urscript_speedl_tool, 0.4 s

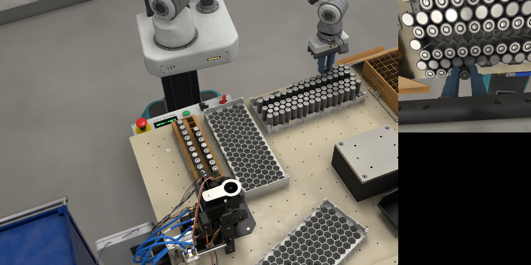R 297 1063 1146, 0 100 0, -94 0 -34, 17. Camera 1144, -7 76 65, 100 9 0

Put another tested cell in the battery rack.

speedl(in_tool([0.001, 0.000, 0.001, 0.00, 0.00, 0.00]), a=5)
rq_move(181)
